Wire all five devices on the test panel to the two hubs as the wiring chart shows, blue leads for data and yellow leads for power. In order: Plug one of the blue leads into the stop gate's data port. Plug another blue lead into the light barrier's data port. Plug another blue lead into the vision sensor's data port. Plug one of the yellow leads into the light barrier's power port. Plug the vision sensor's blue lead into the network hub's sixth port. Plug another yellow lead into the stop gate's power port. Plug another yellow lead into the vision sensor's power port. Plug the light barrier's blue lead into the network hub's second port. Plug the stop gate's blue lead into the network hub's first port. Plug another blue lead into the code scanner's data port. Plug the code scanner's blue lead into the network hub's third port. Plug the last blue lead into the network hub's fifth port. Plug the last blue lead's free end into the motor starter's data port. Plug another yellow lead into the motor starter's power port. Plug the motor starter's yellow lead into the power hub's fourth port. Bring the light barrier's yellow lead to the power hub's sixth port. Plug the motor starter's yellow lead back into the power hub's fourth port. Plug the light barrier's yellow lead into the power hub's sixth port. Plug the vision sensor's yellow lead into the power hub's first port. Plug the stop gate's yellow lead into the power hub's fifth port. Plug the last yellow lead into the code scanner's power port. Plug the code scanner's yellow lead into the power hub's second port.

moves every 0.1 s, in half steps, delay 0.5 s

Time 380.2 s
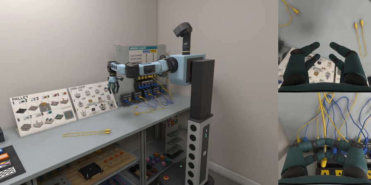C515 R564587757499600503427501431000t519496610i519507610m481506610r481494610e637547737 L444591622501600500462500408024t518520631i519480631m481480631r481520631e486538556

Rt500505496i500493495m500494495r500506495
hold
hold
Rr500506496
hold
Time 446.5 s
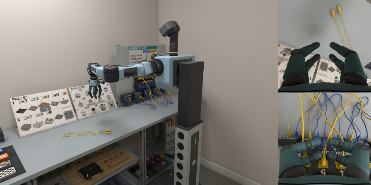C515 R547585758505600495432500427015t519484609i519515609m481516609r481484609e597539708 L412591592501600500462500407024t518520631i519480631m481480631r481520631e455539526

R512460484
R522436472500502500500
R532420457500506502500
R546414430500516502500
R551422403502526502500
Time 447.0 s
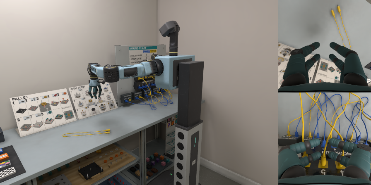C515 R547585758505600495432500427017t519483609i519516609m481517609r481483609e598539708 L412591591501600500462500407024t518520631i519480631m481480631r481520631e455539526

R541444374502534502500
R519470353500534502500e577500486
R495494341498532502500e553500488
R478508337498528502500
R466522339498526500500
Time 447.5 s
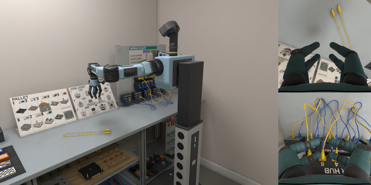C515 R551572751505600496429501429017t519483609i519516609m481517609r481483609e607536708 L412591592501600500462500407024t518520631i519480631m481480631r481520631e455539526

R459532344498522500500
R452546350498522500500
R445556355498522502500
R442566363498522502500
R441570372498520502500e421526511
